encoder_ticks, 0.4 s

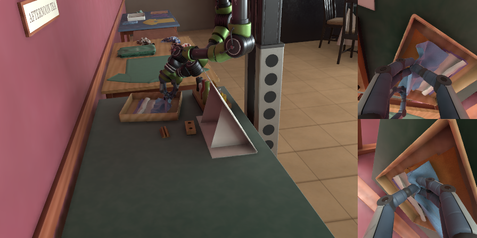R joints -38 -22 82 -82 -64 -56, 377 -191 65, 50 -17 -85, -66 56 -50, 0, tips 0 -6 142, 12 5 144, -12 6 144. L joints -47 -8 91 -38 -59 -105, 379 -25 107, 6 -12 -99, 98 22 3, 0, tips 0 -2 143, 12 -14 146, -12 -18 144. Torso joints 840. Base. Camera 467 1622 743, -7 -90 -42, -99 11 -7
1612,1801,2985,1116,1322,1414,0,0,-6,142,12,5,144,-12,6,144,1511,1955,3084,1621,1372,854,0,0,-2,143,12,-14,146,-12,-18,144,840,0,0,2048

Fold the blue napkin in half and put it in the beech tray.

1655,1790,3022,1216,1380,1332,0,0,4,137,12,-4,140,-12,-3,140,1531,1982,3037,1677,1346,812,0,0,-14,135,12,1,141,-12,-10,142,840,0,0,2048
